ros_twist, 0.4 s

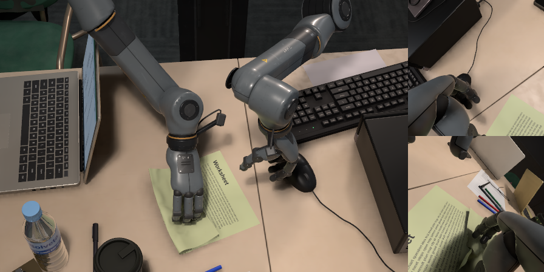R 640 -78 17, 4 -14 -99, 99 15 2, 64, tips 16 6 124, 27 86 124, 6 87 125, -16 88 121. L 619 77 104, -1 -52 -85, 9 -85 52, 58, tips 17 -10 124, 27 -84 125, 6 -84 124, -16 -85 121. Camera 1333 -57 1202, -59 1 -81, 2 100 0

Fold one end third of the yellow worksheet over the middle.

right_twist: {linear: {x: 0.000, y: -0.002, z: 0.004}, angular: {x: 0.00, y: -0.01, z: 0.00}}
right_gripper: {position: 0.071}
right_thumb: {thumb_x: 0.004, thumb_y: -0.009, thumb_z: -0.001}
right_index: {index_x: 0.001, index_y: 0.014, index_z: 0.001}
right_middle: {middle_x: 0.000, middle_y: 0.006, middle_z: 0.001}
right_ring: {ring_x: 0.000, ring_y: 0.007, ring_z: 0.000}
left_twist: {linear: {x: 0.000, y: 0.000, z: 0.000}, angular: {x: 0.00, y: 0.00, z: 0.00}}
left_gripper: {position: 0.058}
left_thumb: {thumb_x: 0.000, thumb_y: 0.000, thumb_z: 0.000}
left_index: {index_x: 0.000, index_y: 0.000, index_z: 0.000}
left_middle: {middle_x: 0.000, middle_y: 0.000, middle_z: 0.000}
left_ring: {ring_x: 0.000, ring_y: 0.000, ring_z: 0.000}
